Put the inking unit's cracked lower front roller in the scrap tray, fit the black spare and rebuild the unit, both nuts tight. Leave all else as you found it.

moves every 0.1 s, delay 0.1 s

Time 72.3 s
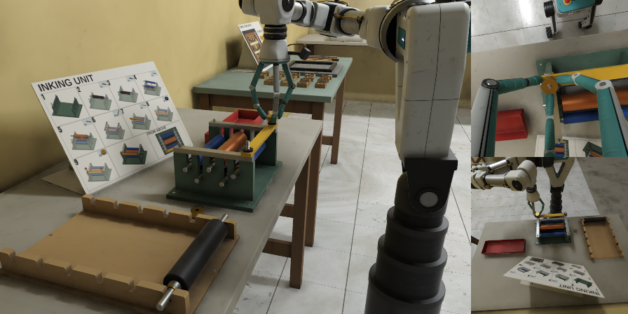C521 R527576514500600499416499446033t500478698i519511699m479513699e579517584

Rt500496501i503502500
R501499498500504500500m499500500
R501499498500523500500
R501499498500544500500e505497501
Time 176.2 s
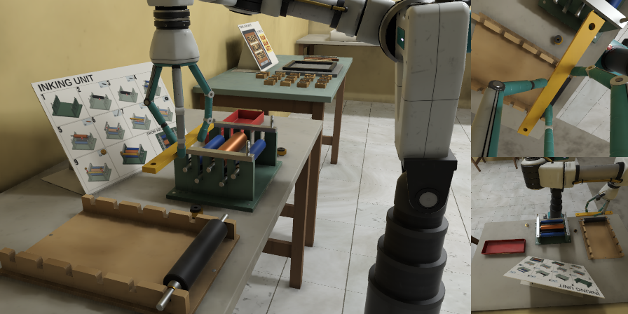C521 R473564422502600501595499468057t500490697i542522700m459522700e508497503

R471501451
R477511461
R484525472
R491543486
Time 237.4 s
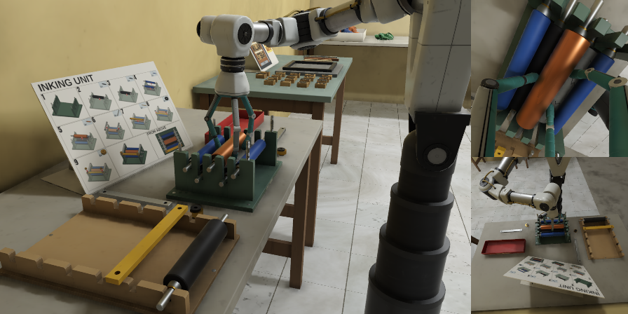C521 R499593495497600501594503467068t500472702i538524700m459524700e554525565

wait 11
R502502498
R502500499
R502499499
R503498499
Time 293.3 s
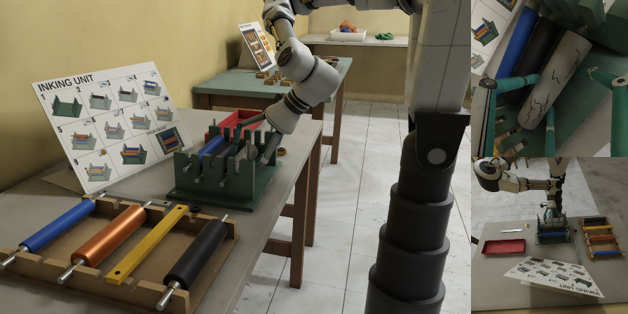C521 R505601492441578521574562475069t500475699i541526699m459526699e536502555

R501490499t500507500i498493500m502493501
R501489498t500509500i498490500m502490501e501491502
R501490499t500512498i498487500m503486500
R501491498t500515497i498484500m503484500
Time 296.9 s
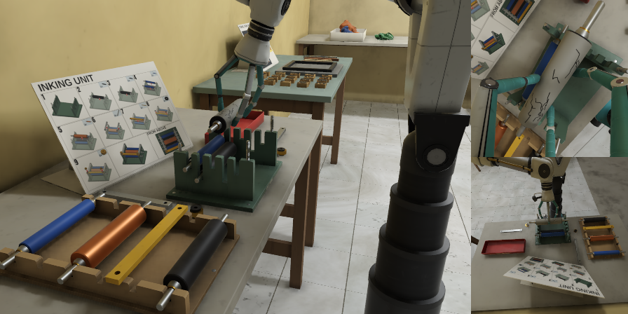C521 R499570506470595511590532470069t500475700i541526700m459526700e562477573

R505496552498500493500e552511526
R506495551498500494500e548511520
R506495550498500494500e544511516
R505495550498500494500t500505499i499496499m501495499
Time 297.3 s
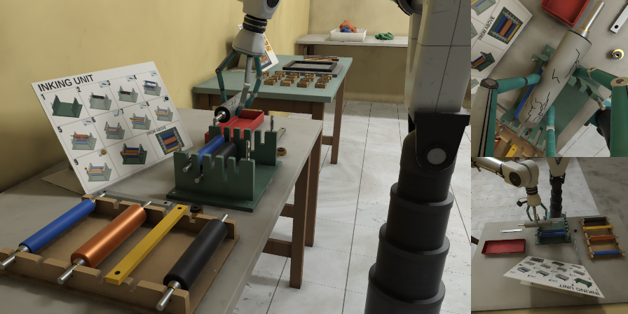C521 R501569525478597508592524469069t500475700i541526700m459526700e579480580

R505497550499500493500t500507498i498493498m501493498
R505498551499500493500t500510498i498491498m502490498
R504499552499500494500t500514496i498489498m502488498
R503500552499501495500t500518495i498487498m502487498
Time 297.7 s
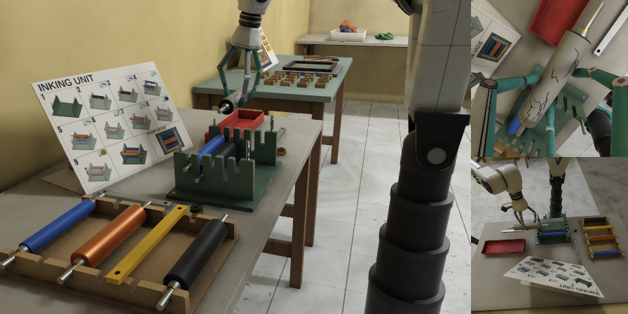C521 R504570544486599505594515468069t500474701i541525699m459525699e590484583

R501501551499501496500t500521493i498486499m503486499
R500502551499501496500e513505502
R500503551499500496500e511503502
R500503551500500497500t500507499i499497501m501498501
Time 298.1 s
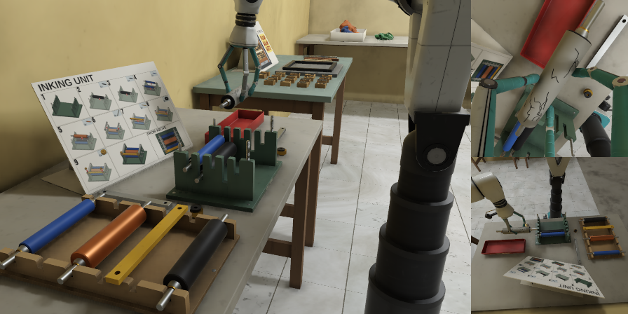C521 R504572563492600503594509467068t500474700i541525699m459525699e595486584

R500502549500500497500t500510499i499496502m502497502
R500504549500501497500t500514498i499494502m502495502
R499505550499501496500t500517496i498491501m503492501
R500505549499501496500t500519495i497489500m503488499
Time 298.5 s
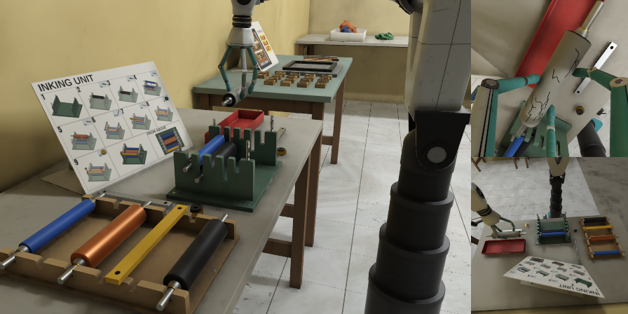C521 R504575584497600501594503467069t500475701i542526701m459527701e596488585

R500507546500500497500t500521493i496486497m503485497
R501515535500500498500
R501524524
R502530512t500504498i499496499m500495499
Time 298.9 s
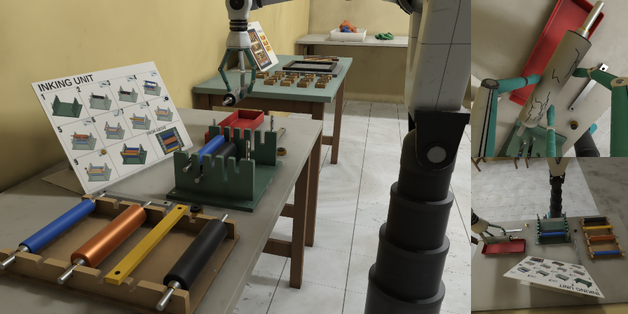C521 R505580596500600500594500467068t500475700i541526700m459526700e592490584

R502531503501500500500t500506498i499493499m500492499
R501527498t500509496i498491498m500490498e491505499
R500522497t500514496i498489499m501489499
R499514498t500519495i498488499m502489499
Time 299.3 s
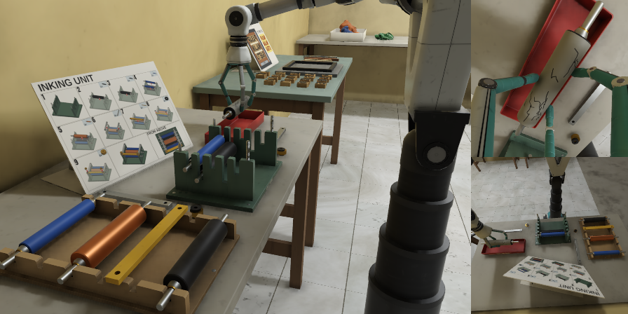C521 R505592597501600501594500467069t500473700i540525699m458524699e590492584

R500509498t500523494m503489499
R500503498
hold
Rt500507500i500498501m501499501
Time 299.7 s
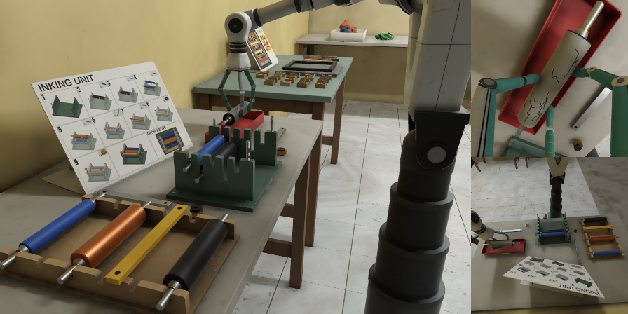C521 R504595597500600501594500467069t500474700i541525699m459524699e589493584

R501497498t500511499i500496501m502498501
Rt500515499i499495501m503496502
Rt500518496i498492500m503492501
Rt500519494i497489499m502487500
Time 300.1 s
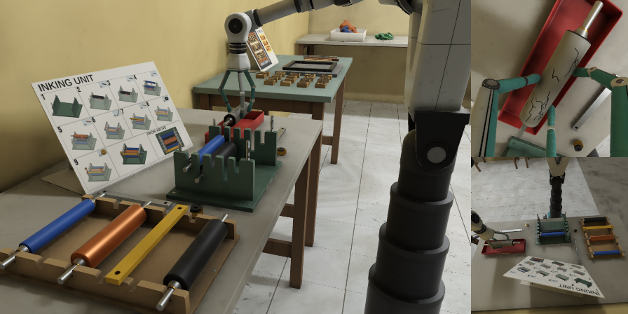C521 R504595597500600501594500467069t500476702i542527701m460528701e589493584

Ri495486497m502483497
hold
R501495498
Rt500504498i500497500m501498499
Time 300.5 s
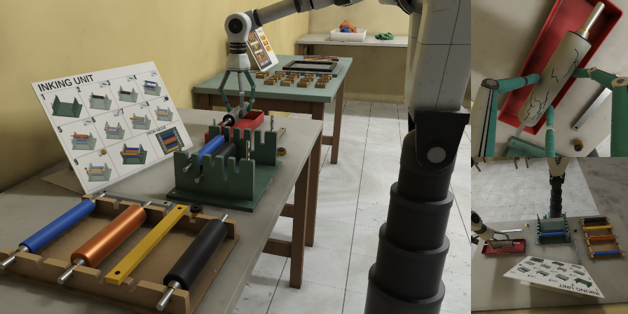C521 R504595597500600501594500467068t500474701i540526699m458524700e589493584

Rt500508497i501495501m502498500
Rt500511495i501493501m503496499
R502499499t500507497i500496501m502498500
Rt500498501i499501500m500501500
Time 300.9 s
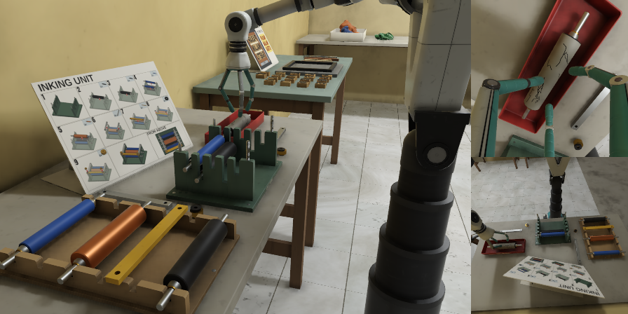C521 R504595597500600501594500467058t500484696i541519700m461521699e589493584

Rt500494503i499503500
Ri500503499m499502500
Rt500482501i520513500m480511500
hold
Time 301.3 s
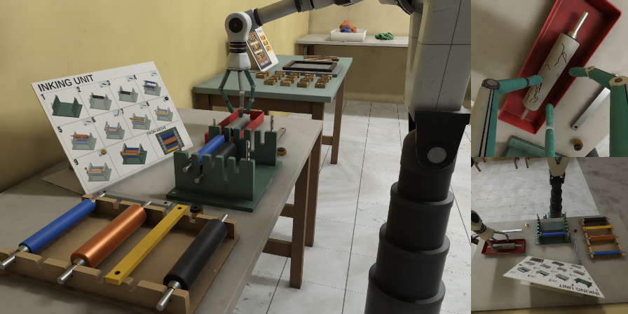C521 R504595597500600501594500467072t500475700i545525700m456526700e589493584

Rt500487500m484509500
hold
hold
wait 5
R501493495
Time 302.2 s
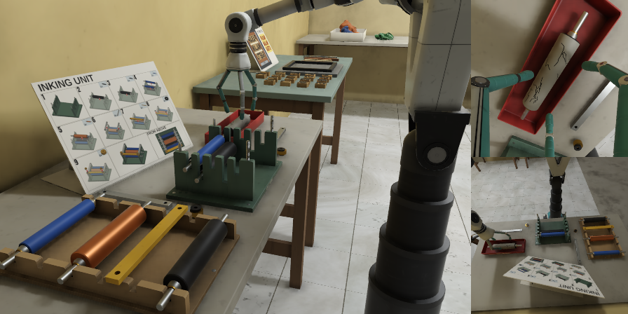C521 R504595597500600501594500467104t500462700i560534700m440534700e589493584

R501487491
R501479486
R502472481500499501500
R502464476
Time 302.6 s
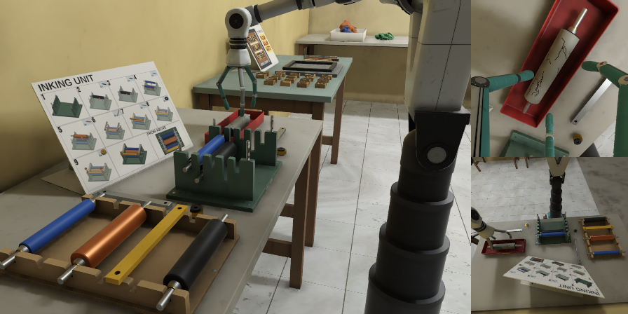C521 R504589593500600501594501467104t500462700i560534700m440534700e591491584

R502457471500500501500
R502453467501500501500
R503453463501499502500
R502460458
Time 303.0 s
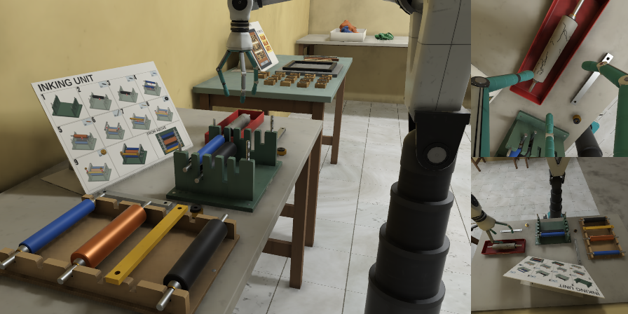C521 R505573582497600502595503468104t500462700i560534700m440534700e595488585

R501468453500500501500e501489499
R498479445500500501500e493489498
R497486439500500502500
R496490437
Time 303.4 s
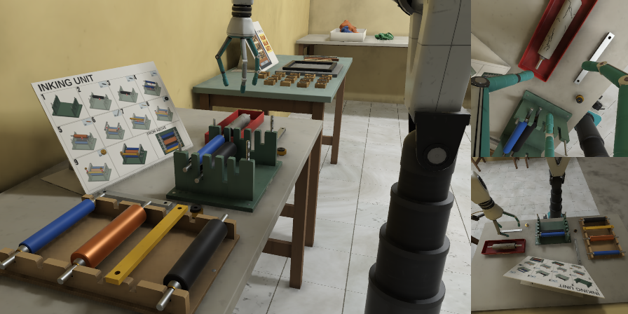C521 R504565563495600503595506468104t500462700i560534700m440534700e594484584

R496492438500500502500
R496493437
R497494436500500502500e473489492
R498494436500500502500e471487490
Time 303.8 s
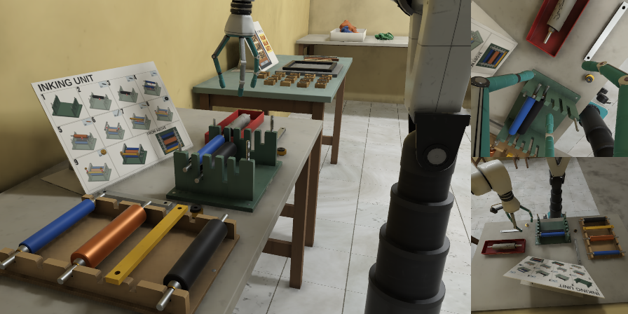C521 R502562541493600503594508468104t500462700i560534700m440534700e584481582

R498493437500500502500
R499493438500500502500
R498493437500500502500
R497495436501500502500
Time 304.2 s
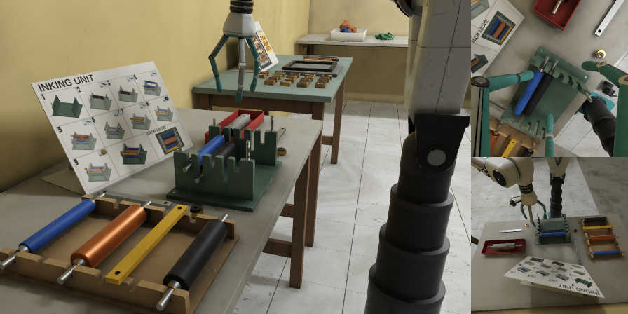C521 R501560519490599504594511468104t500462700i560534700m440534700e571475576

R496496435501500502500e456486475
R497498435500499502500e456486472
R498499436500499502500e457487469
R499500436500500503500e457490466
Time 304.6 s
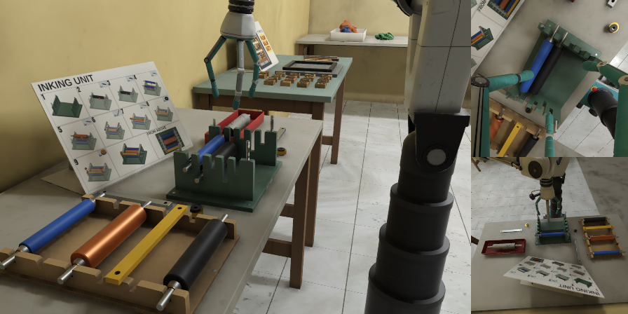C521 R498560493487599506594514468104t500462700i560534700m440534700e553469565

R499502437501500503500e458492462
R499503436500500503500e459492458
R500504436500500503500
R501504435500500504500
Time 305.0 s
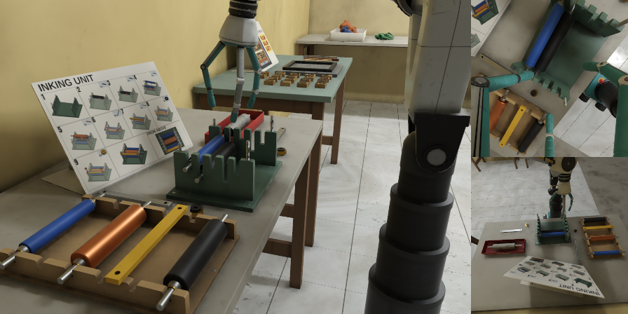C521 R497561473484599506593517468104t500462700i560534700m440534700e537466549

R502504435501500504500
R501504435501500504500
R501504436501500503500
R501505437501500503500e475499441
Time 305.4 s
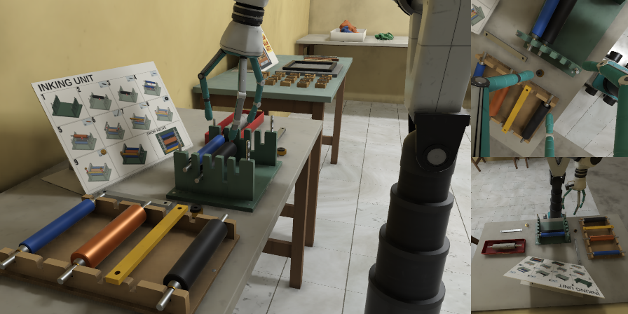C521 R497563450480598508592521468104t500462700i560534700m440534700e523465528

R501506438500499504500e479500440
R500510438500499504500e482503440
R499514439500500503500
R496522441501500503500
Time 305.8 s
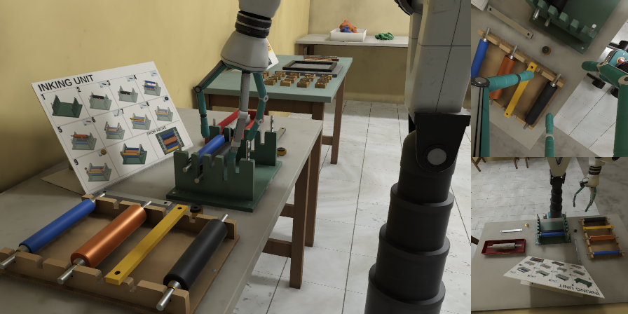C521 R496566428476597509592525469104t500462700i560534700m440534700e516466505

R493527444501500503500
R490531446500500503500
R488532448500500503500
R489532455500500503500
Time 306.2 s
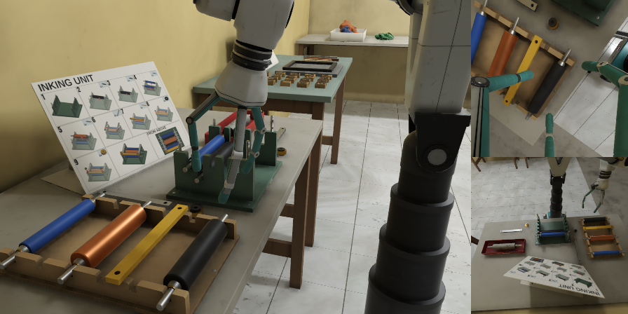C521 R492579406474596511591529469104t500462700i560534700m440534700e512474483

R493531462500499503500
R497527473
R499525482e500523484
R500520491e498524494
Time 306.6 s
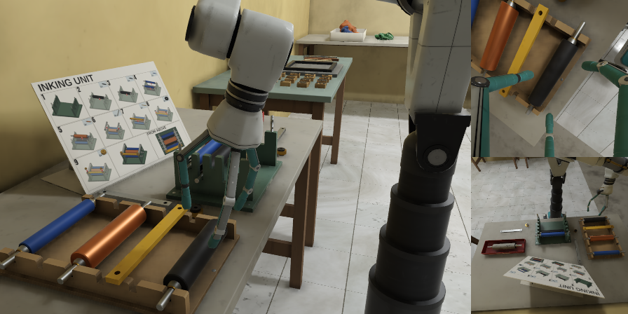C521 R490589397472595511590530470104t500462700i560534700m440534700e512483471

R500516496e498522499
R501509499e498514502
hold
hold
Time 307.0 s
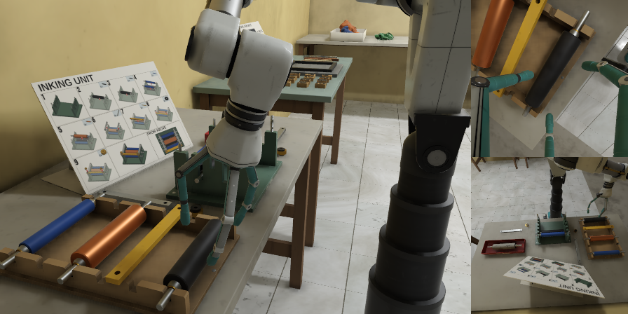C521 R490592396471595511590530470104t500462700i560534700m440534700e511489471

hold
hold
hold
R501500500
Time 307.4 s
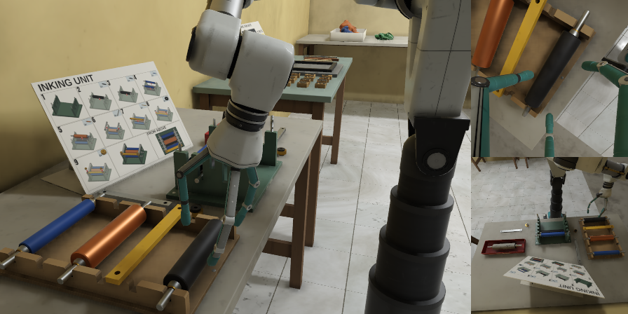C521 R490592396471595510590531470104t500462700i560534700m440534700e511488471

R501501501
R501502501
R501501501
hold
hold
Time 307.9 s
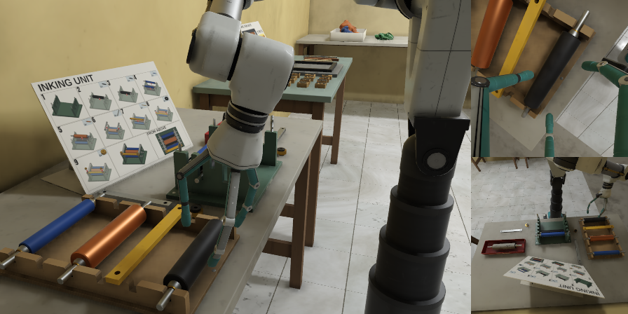C521 R490593397471595510590531470104t500462700i560534700m440534700e511489471

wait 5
R501498500
hold
hold
hold
R499504500
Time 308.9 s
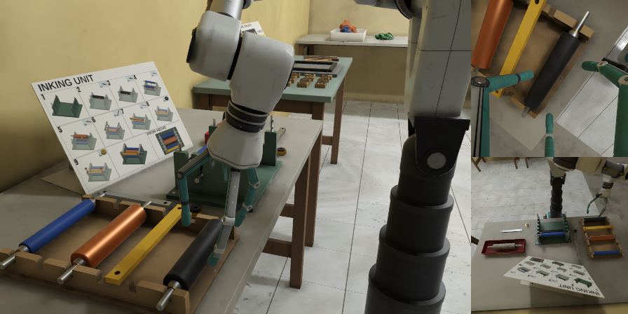C521 R490593397471595510590531470104t500462700i560534700m440534700e511489471

R498509501e498514504
R496515502e498523505
R495518504500501500500e498524506
R494520505
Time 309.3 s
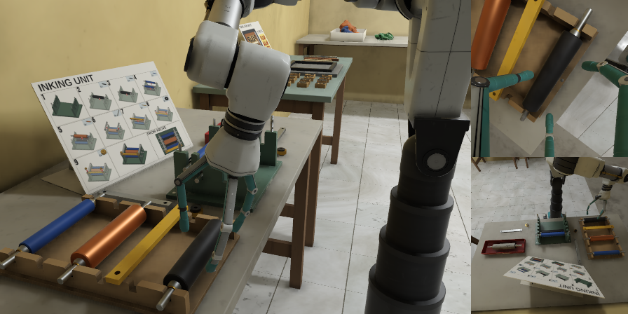C521 R488597397472595511590530469104t500462700i560534700m440534700e511494473

R494522505
R493521504e500522504
R494520503e500527505
R496515502e500522505
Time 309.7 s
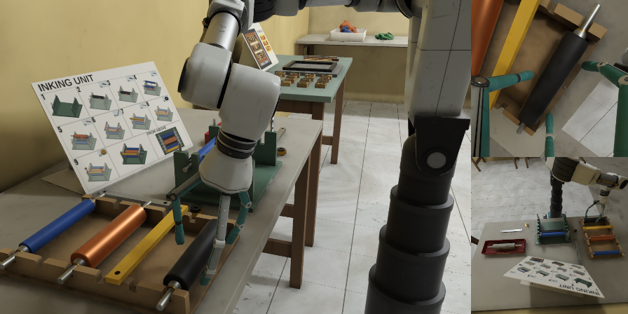C521 R485606399472595511590530469104t500462700i560534700m440534700e511502474

R498510501e500513503
hold
hold
Ri500501499m499501500
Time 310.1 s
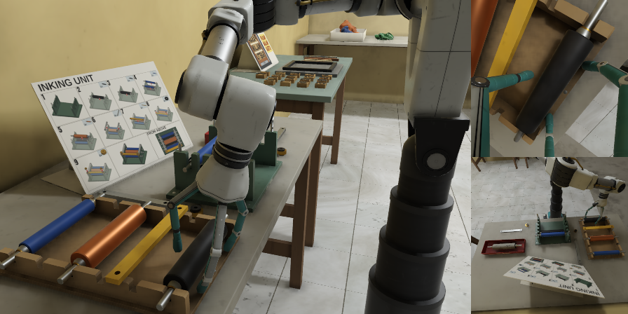C521 R485608399472595511590530469104t500462700i560534700m441534700e511505474

Ri500502499m498502500
hold
Ri500501500m497502500
Rm497503500
Rt500514500i490494501m510495500
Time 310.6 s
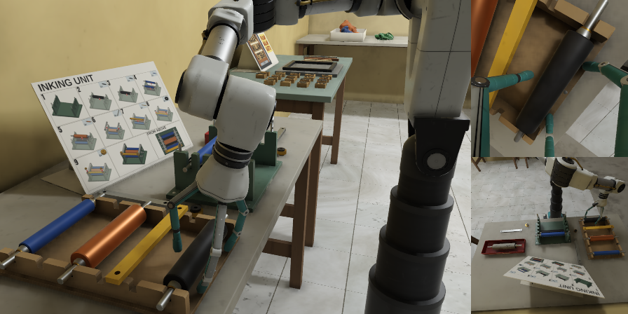C521 R485608399472595510590530469105t500462700i560535699m440535700e511505475

Rt500516500i476486500m524486500
Rt500516500i478487500
Rt500509500i486492500
Rt500513499i496496500m507495500
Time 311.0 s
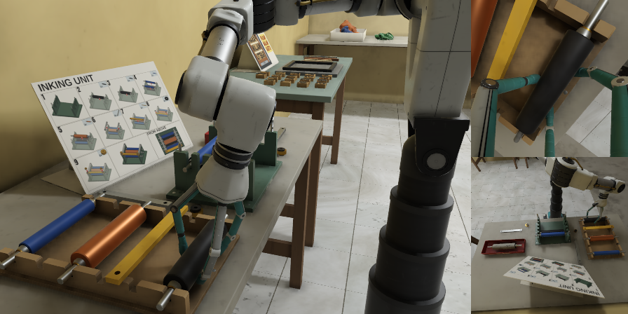C521 R485608399472595511590530469066t500476701i540524700m460524700e511505474

Rt500518497i499497500m508494499
Rt500522495i501497500m509493499
Rt500525492i502497500m507492499
Rm504492499
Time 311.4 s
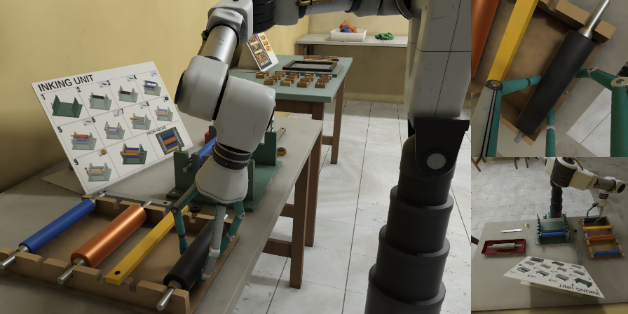C521 R484608399471595511590531469064t500480701i541527700m461526700e511505474

Rt500522492i502495500m502491500
hold
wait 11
R504496499
R504492499
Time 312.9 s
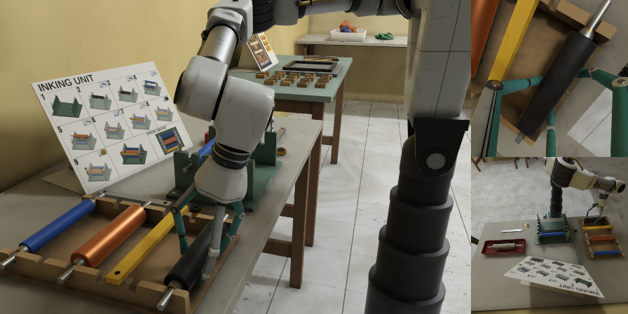C521 R484608399471595511590531469065t500481701i541527700m460527700e511505475

R504487499
R504482498
R504477498500500501500
R503473498501500503500t500501499
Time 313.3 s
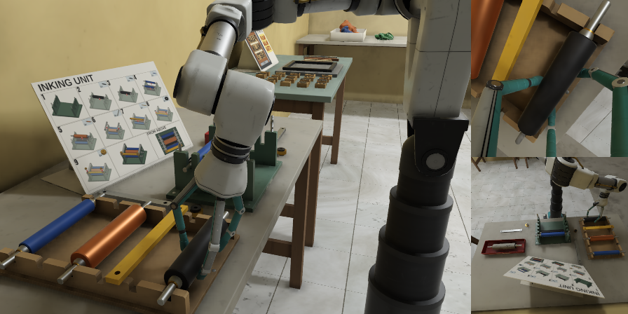C521 R485604399471595511590531469065t500484700i542530700m461529700e511503475

R500472500502500504500t500499499
R500471500502500505500t500498499
R501472499501500505500t500504497
R502475499502500505500t500510496
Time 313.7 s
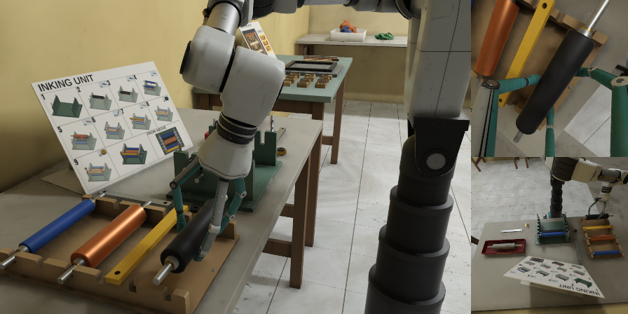C521 R484594399466593513588536470066t500477700i542525700m461524700e510496474

R502481500501500504500t500515496
R501485501501500503500
R501490501
Rt500503501
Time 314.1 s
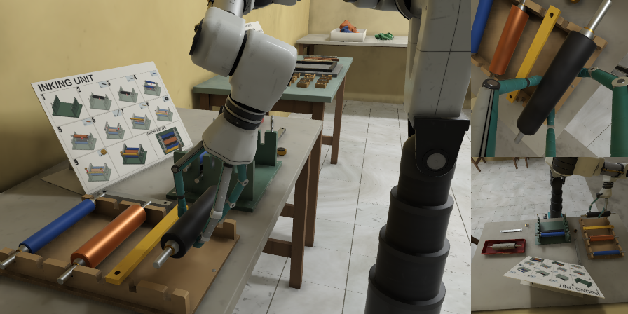C521 R484589399462592514587540470065t500480699i542527700m461526700e511492474

Rt500505501
Rt500508501
Rt500513498
Rt500516495
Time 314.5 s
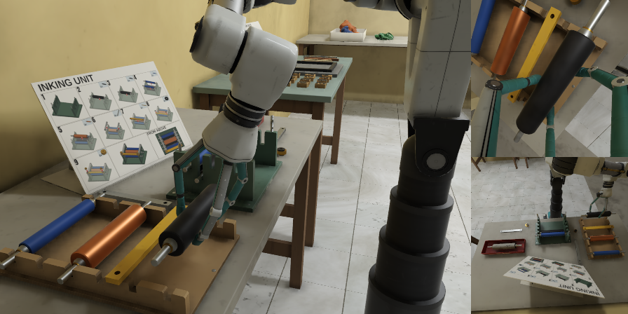C521 R484589399462592514587540470065t500479702i542526700m461525700e511492474

Rt500515494
hold
R501495501
R501492502
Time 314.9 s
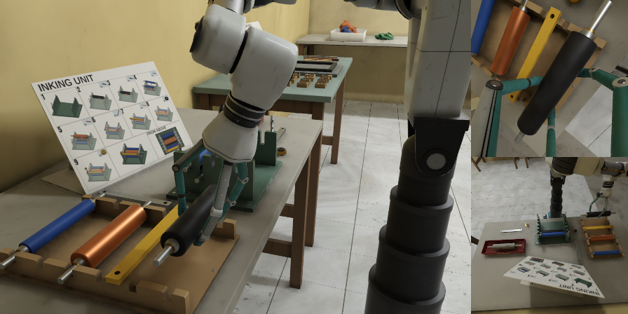C521 R484589399462592514587540470065t500481700i543528700m461527700e511492474

R500487503
R500484504501500501500
R500480505
R500477506
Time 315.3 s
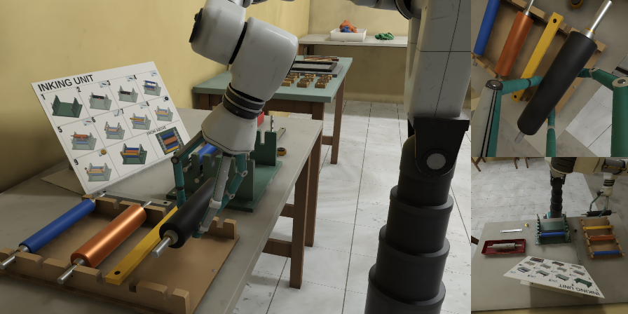C521 R484584401461591514586541471065t500481700i543528700m461527700e511489475

R499473508500499501500
R498470510
R499468513501500502500
R499468517
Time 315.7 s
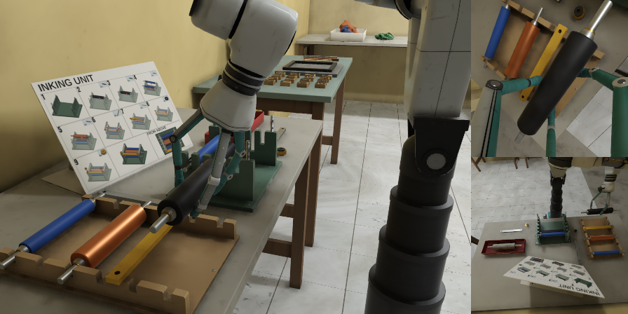C521 R482574404460591514586542471065t500481700i543528700m461527700e511483480

R502473522501500502500
R503479527
R506485532
R507489536501500501500
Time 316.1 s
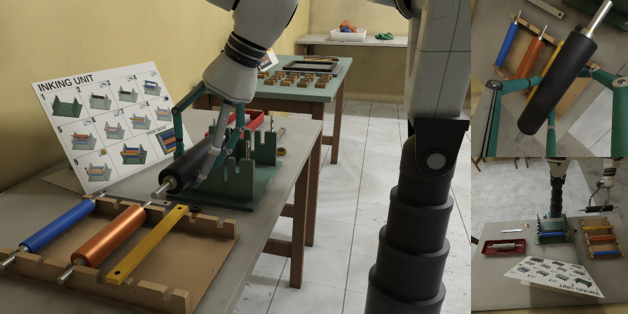C521 R483567414458590515585544472065t500482700i543528700m461527700e511477489

R508492538
R507494538501500501500
R506495537
R506496537501500501500e507492534
